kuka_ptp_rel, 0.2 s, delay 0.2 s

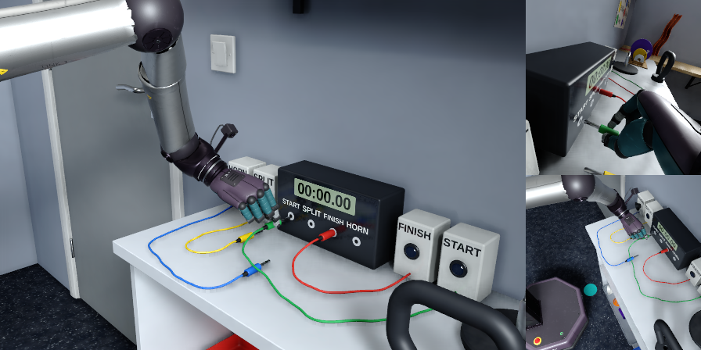R joints 15 80 41 84 61 -83 -10, 652 -39 51, 45 -20 -87, 9 -96 27, 2, tips 17 34 125, 16 58 126, 7 45 64, -10 43 56, -22 42 51. Torso joints 769. Camera 72 -801 469, 56 76 -32, 81 -59 0

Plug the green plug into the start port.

PTP_REL {A1 0.12, A2 -0.23, A3 -0.24, A4 0.46, A5 -0.66, A6 0.64, A7 -0.27}
GRIP(0.0)
